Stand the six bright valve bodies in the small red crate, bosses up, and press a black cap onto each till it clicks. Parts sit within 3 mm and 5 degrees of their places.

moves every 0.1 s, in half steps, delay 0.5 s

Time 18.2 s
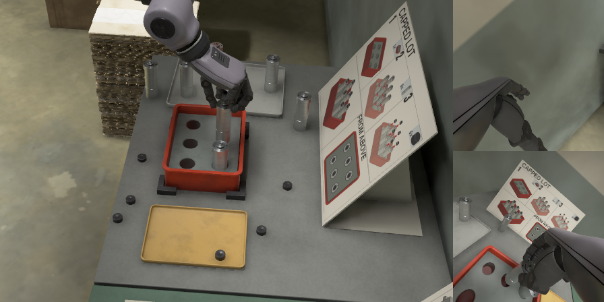C544 R507698486500600500600500493025t515526624i522565625m505567625r488542556l472539551e411634520 L596682683500600500403500524096t515512623i526395624m505394625r484394622l460398603e492631687

hold
hold
R499498502
R500500504
R500504504
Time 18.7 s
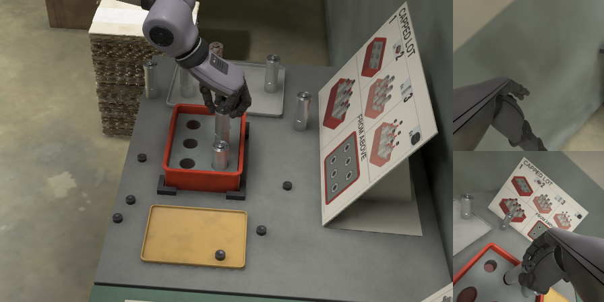C544 R507700486500600500600500493025t515526624i522565625m505567625r488542556l472539551e411635520 L596682683500600500403500524096t515512623i526395624m505394625r484394622l460398603e492632687

R501506503
R500508500
R501508498
R500512500
R499496502
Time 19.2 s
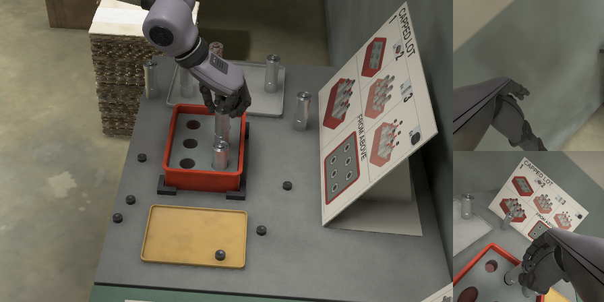C544 R507701487500600500600500493025t515526624i522565625m505567625r488542556l472539551e411635521 L596682683500600500403500524096t515512623i526395624m505394625r484394622l460398603e492632687

R497496503500500500500
hold
hold
hold
Rt504526491m500486495r500501500l500501500
